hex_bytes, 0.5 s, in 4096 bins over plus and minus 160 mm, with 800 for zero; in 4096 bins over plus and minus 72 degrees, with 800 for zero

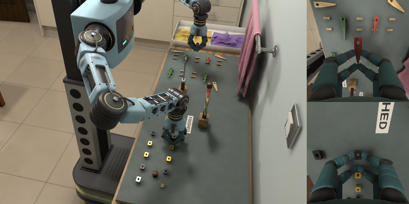R 97 949 847, 0 100 0, 98 0 -22, 10, tips 19 -13 131, 19 14 131, -19 5 128, -19 -6 128. L 237 831 1378, 0 100 0, 98 0 -22, 7, tips 19 12 130, 19 -11 130, -19 -6 128, -19 5 128. Base. Camera 976, 1 66 75, 100 -2 0

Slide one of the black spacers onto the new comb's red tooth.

800800800800800800FFF80080080080080080080080080080080080045A7A851480780380CFFF800800800800800800800800800800800800800800800
